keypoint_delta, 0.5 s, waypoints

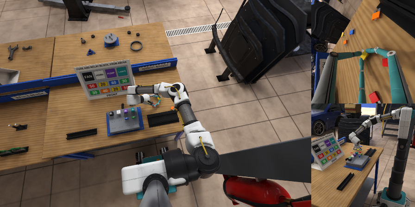R 27 1113 547, 66 65 37, -57 76 -32, 20, tips 0 -11 195, 19 5 198, -18 4 198. Base. Camera 1135, 0 91 41, 100 0 0

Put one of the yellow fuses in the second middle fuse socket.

R500466499491511496508489505t500500501i486497496m514498496 B500500500
